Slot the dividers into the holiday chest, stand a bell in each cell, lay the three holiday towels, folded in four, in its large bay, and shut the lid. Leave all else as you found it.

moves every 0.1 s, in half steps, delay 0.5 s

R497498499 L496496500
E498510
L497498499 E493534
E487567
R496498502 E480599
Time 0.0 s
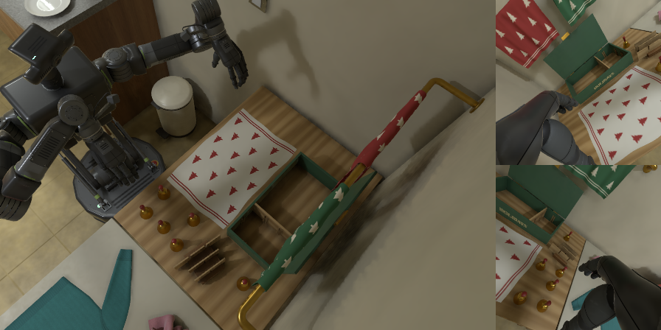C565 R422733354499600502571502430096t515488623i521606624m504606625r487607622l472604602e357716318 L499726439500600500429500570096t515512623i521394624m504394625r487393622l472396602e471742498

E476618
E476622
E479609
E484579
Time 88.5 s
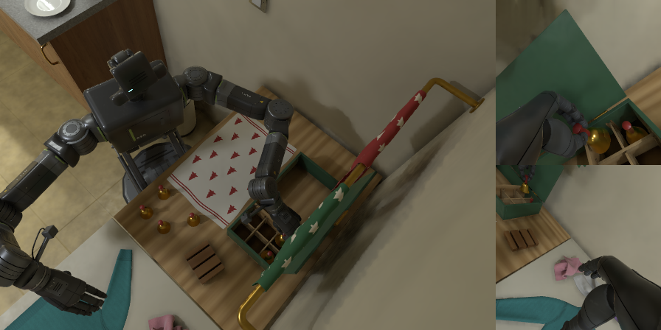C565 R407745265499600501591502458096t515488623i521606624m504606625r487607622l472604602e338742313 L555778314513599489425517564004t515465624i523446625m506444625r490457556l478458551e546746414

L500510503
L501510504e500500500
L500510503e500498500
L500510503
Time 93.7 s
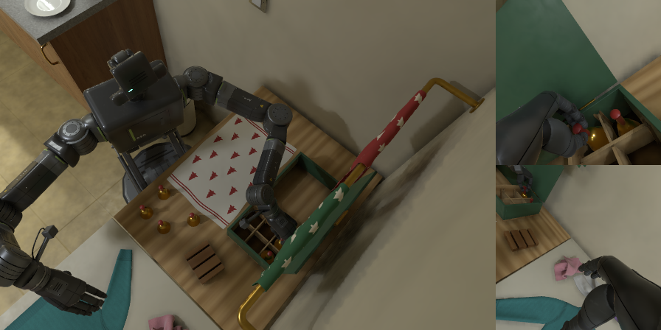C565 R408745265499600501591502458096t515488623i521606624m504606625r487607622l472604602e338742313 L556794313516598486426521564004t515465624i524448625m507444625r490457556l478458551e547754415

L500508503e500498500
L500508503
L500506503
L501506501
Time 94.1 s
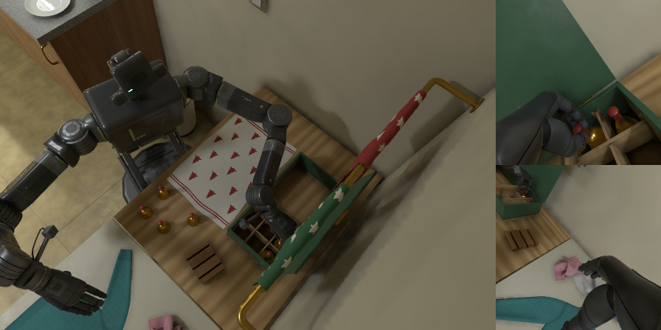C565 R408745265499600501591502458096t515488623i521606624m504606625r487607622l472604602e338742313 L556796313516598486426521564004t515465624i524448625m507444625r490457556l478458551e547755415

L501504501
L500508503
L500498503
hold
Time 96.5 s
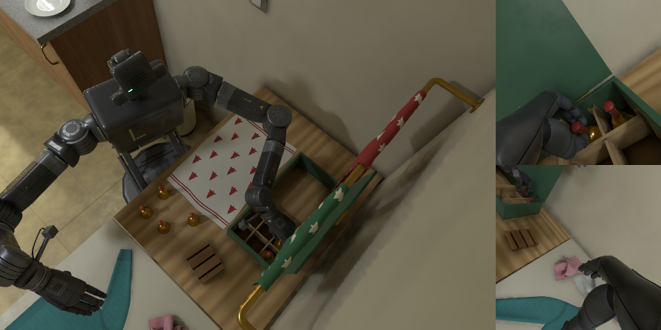C565 R408745265499600501591502458096t515488623i521606624m504606625r487607622l472604602e338742313 L555799314516598486426521564013t515468624i524441625m507438625r490457556l478458551e547756415

hold
hold
L500476503i500497500r500501502l500501501
L499452504i500496500m500499500r500502504l501503503
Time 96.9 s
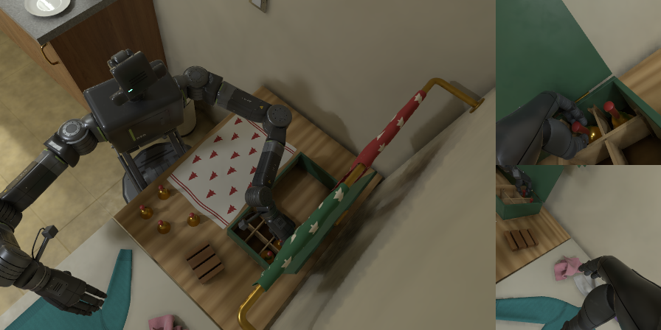C565 R407745265499600501591502458096t515488623i521606624m504606625r487607622l472604602e338742313 L555799314516598486426521564013t515468624i524442625m507438625r490457556l478458551e547756415

L491434506500502500500r500501504l501502505
L480436508500504500500t500501500i500497500r500500503
L463450511501508501500m499499500r500500503
L449468516503512503500t500502500m499499500r500500503l500500502e501480501
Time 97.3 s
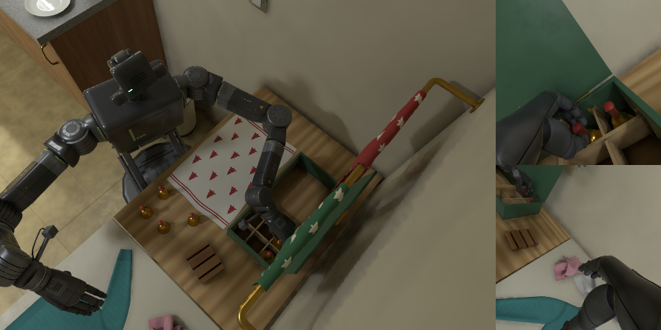C565 R408745265499600501591502458096t515488623i521606624m504606625r487607622l472604602e338742313 L555797314516598486426521564013t515468624i524442625m507438625r490457556l478459551e547755415

L432484519504516501500i499499500e501486504
L422492520504516501500t500502500i499498500m500498500r500500502l500500502e501492501
L416500523504518504500r500500502
L416500523504518504500l501500502
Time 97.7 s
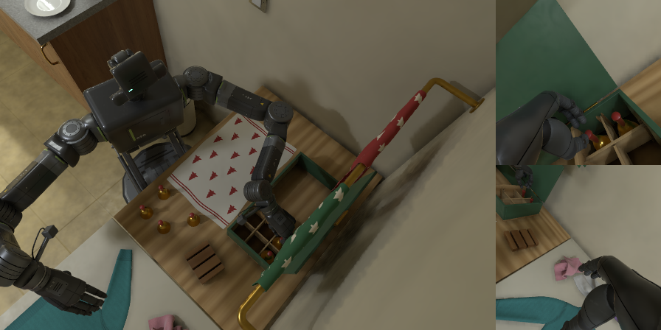C565 R407745265499600501591501458096t515488623i521606624m504606625r487607622l472604602e338742313 L551785315515598485428521566016t515469624i524437625m507437625r490459561l479461556e547750416

L416498523506518503500t500501500m500499500
L413500523506518503500t500502500i500499500m500499500r500501501
L413500523506518503500l500500501
L415500521504518504500i500498500m500498500r500501501e492494480
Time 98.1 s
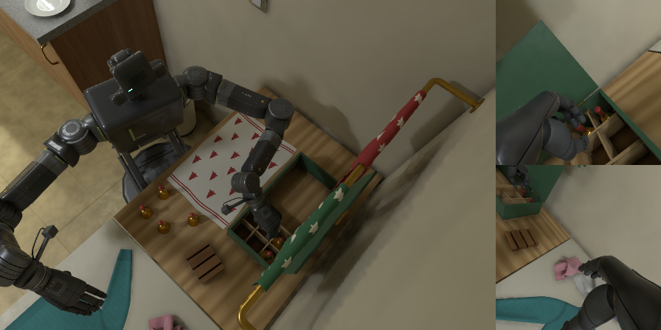C565 R407745265499600501591502458096t515488623i521606624m504606625r487607622l472604602e338742313 L535784319512598487436518575020t515471624i523436625m506436625r490459564l478461558e548748416

L416500523504518504500m500499500e490492479
L415498521504518504500t501501500i500498500m500498500e489494474
L416498523506518503500m500499500
L415496524506518503500t500502500m500499500
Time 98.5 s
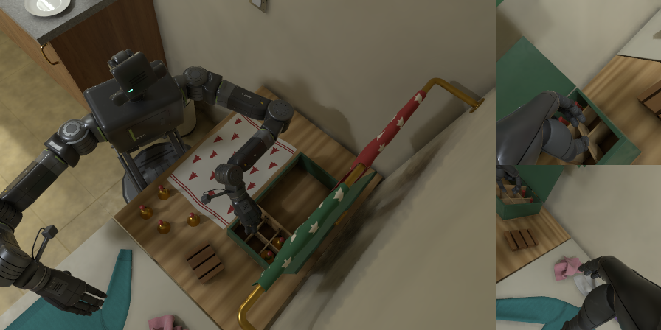C565 R407745265499600501591501458096t515488623i521606624m504606625r487607622l472604602e338742313 L517784324509599489446514583023t514472624i523435625m506434625r490459565l479461559e547749414

L416496526504518504500m500499500
L418498524503518503500t500502500i500499500
L423502521504518501500m500499500
L426508519504516501500e479500464
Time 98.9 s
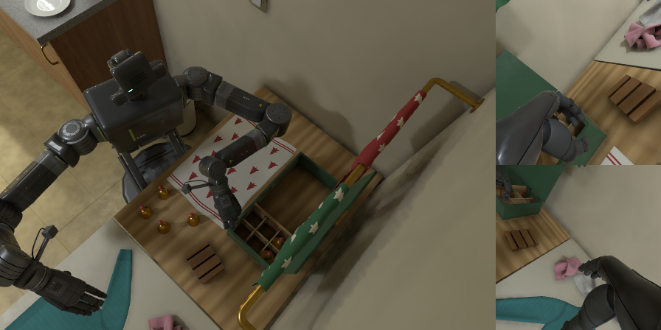C565 R407745265499600501591502458096t515488623i521606624m504606625r487607622l472604602e338742313 L499784328505599491457511590026t515473624i523433625m506432625r490460566l479461560e544747409

L442526512503512503500e481508471
L459542509503510503500
L476556507
L490558504
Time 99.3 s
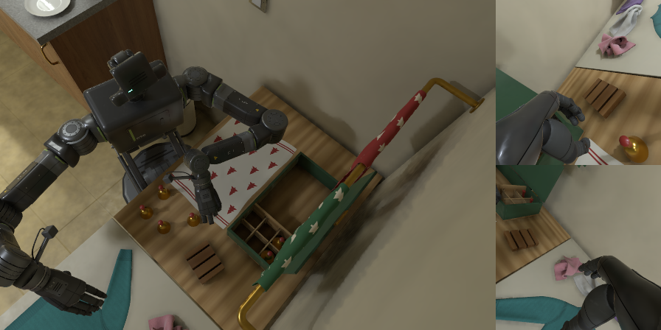C565 R407745265499600501591502458096t515488623i521606624m504606625r487607622l472604602e338742313 L482784333503600493469507595029t515475624i523432625m506432625r490460566l479461560e540748402

L497550503
L500536503
L500516503
hold
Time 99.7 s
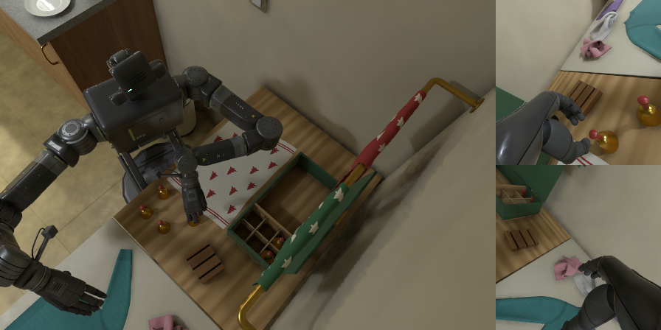C565 R407745265499600501591502458096t515488623i521606624m504606625r487607622l472604602e338742313 L472792335501600495476505597029t515475624i523431625m506431625r490460566l479461560e537751397

hold
L503500503t500498500i500502500m500503500
L506502503t500499500i501500500m500501500
Lt500494499i500502500m500503499r500500499l500500499
